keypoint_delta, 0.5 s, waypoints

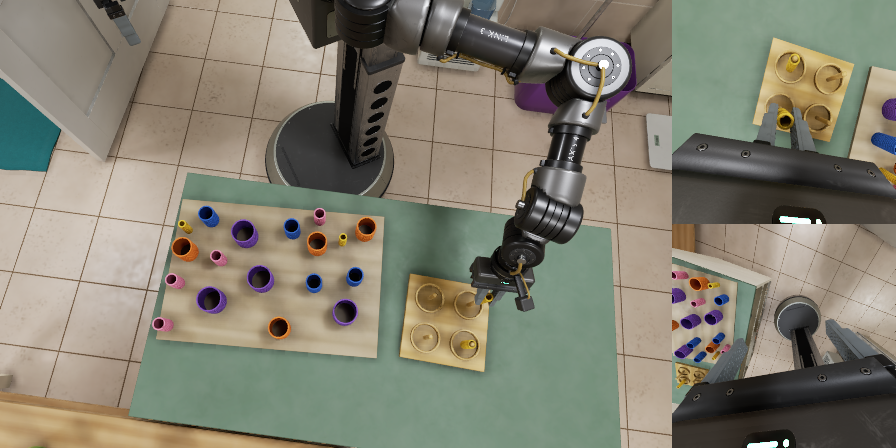R -364 674 591, 0 100 0, -41 0 91, 110. L 349 960 116, -4 92 -38, -99 0 12, 18. Camera 1101, 3 96 28, 100 -3 0

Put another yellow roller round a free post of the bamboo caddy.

L499529498508500498490500500
